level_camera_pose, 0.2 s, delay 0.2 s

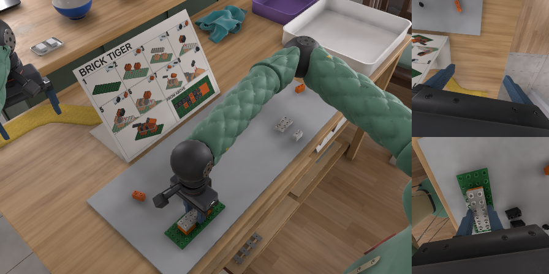R -40 786 461, 0 100 0, -74 0 67, 31. L -402 563 570, 0 100 0, -76 0 -64, 110. Camera 829, -1 74 67, 100 2 0
R490696365500600500426500567031 L400641392500600500424500436110

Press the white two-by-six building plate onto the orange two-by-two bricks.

R490697365500600500426500567044
